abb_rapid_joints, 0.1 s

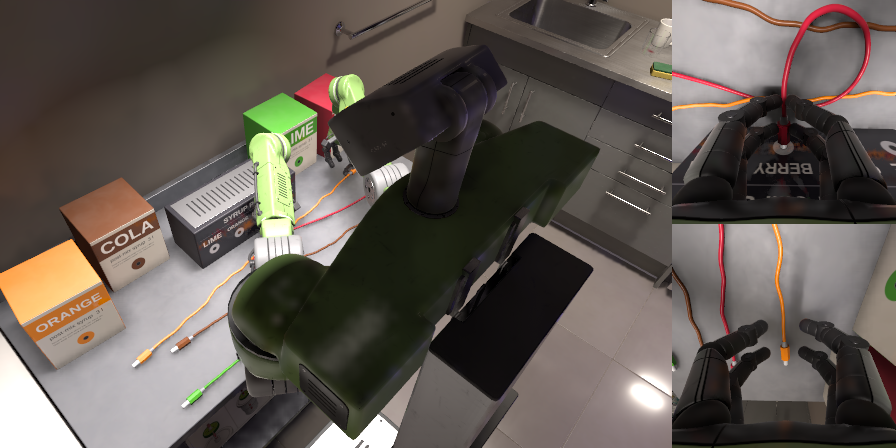R joints 28 28 39 43 125 141 93, 564 -462 73, 0 -2 -100, 100 7 0, 34, tips 18 -25 146, 18 25 147, -18 25 147, -18 -25 147. L joints -39 36 37 28 135 126 83, 532 -162 59, 0 0 -100, 2 100 0, 2, tips 19 8 148, 18 -9 148, -18 -13 146, -18 14 146. Torso joints 702. Base. Camera -165 403 1025, 44 -52 -73, -73 -68 4
T_ROB_R: MoveAbsJ [28.2,27.9,38.6,43.4,124.6,140.6,93.2], vmax, fine, tool0;
T_ROB_R: g_MoveTo 34.0;
T_ROB_R: Set_thumb [18.4,-24.8,146.4];
T_ROB_R: Set_index [18.4,25.1,146.8];
T_ROB_R: Set_middle [-18.4,25.1,146.8];
T_ROB_R: Set_ring [-18.4,-25.1,146.6];
T_ROB_L: MoveAbsJ [-38.5,35.6,37.4,28.3,135.2,126.5,82.8], vmax, fine, tool0;
T_ROB_L: g_MoveTo 1.9;
T_ROB_L: Set_thumb [18.8,8.4,148.3];
T_ROB_L: Set_index [18.4,-9.5,147.6];
T_ROB_L: Set_middle [-18.4,-12.8,145.8];
T_ROB_L: Set_ring [-18.4,13.5,146.1];
Set_torso [701.8];
Set_base [0.0,0.0,0.0];

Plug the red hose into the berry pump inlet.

T_ROB_R: MoveAbsJ [28.2,28.2,38.3,43.3,124.8,140.4,93.4], vmax, fine, tool0;
T_ROB_R: g_MoveTo 33.6;
T_ROB_R: Set_thumb [18.4,-24.8,147.1];
T_ROB_R: Set_index [18.4,24.7,146.9];
T_ROB_R: Set_middle [-18.4,24.7,146.9];
T_ROB_R: Set_ring [-18.4,-25.6,146.8];
T_ROB_L: MoveAbsJ [-38.3,36.7,36.3,28.0,135.7,125.6,83.0], vmax, fine, tool0;
T_ROB_L: g_MoveTo 0.0;
T_ROB_L: Set_thumb [18.4,-24.0,127.6];
T_ROB_L: Set_index [18.4,32.1,118.1];
T_ROB_L: Set_middle [-18.4,23.8,122.4];
T_ROB_L: Set_ring [-18.4,-24.0,122.4];
Set_base [0.2,0.0,0.0];
